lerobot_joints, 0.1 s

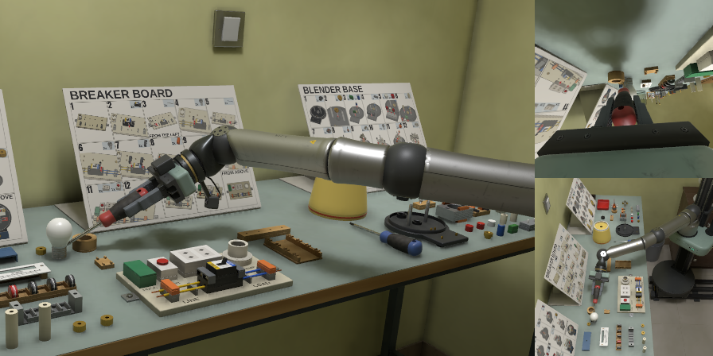R joints 0 86 -74 30 -48 -63 -80, 915 -80 83, 73 46 -50, -53 85 0, 33. Torso joints 452. Camera 601 1122 500, 5 -96 -27, -99 -7 9
{"j1.pos": 0.2, "j2.pos": 86.3, "j3.pos": -73.5, "j4.pos": 30.5, "j5.pos": -47.5, "j6.pos": -62.8, "j7.pos": -79.7, "grip.pos": 30, "t1.pos": 451.9}

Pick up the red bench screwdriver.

{"j1.pos": 0.5, "j2.pos": 86.5, "j3.pos": -72.7, "j4.pos": 30.5, "j5.pos": -46.4, "j6.pos": -63.5, "j7.pos": -81.7, "grip.pos": 0, "t1.pos": 451.9}
